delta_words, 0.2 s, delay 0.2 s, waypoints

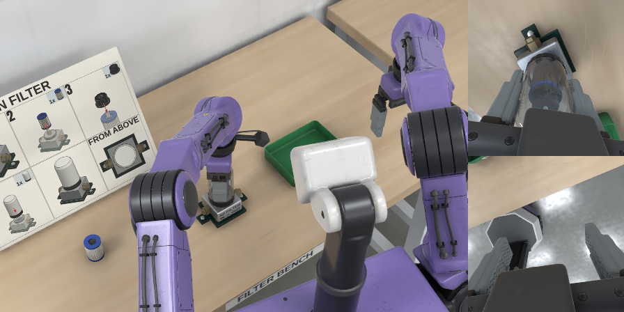R 311 1044 1005, 0 100 0, 92 0 40, 94. L -49 1214 984, 0 100 0, 4 0 100, 56. Base. Camera 1300, -1 75 66, 100 2 0

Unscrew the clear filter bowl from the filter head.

R right 1 near 1 L up 2 ccw 36 close 10 B500500500
